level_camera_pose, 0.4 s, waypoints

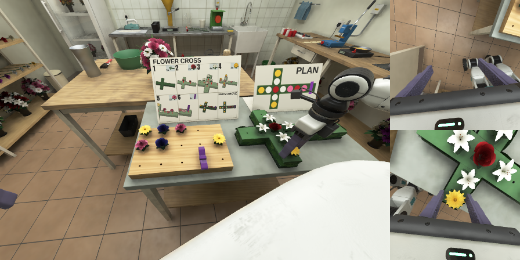R 352 401 277, 0 100 0, 88 0 47, 62. L -401 254 39, 0 100 0, 90 0 44, 128. Base. Head -26 46. Camera 429, 0 73 69, 100 0 0
R588600319500600500588500547062 L400563260500600500590500544128 B500500500 E500500

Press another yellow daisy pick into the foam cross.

R587588319500600500588500547062
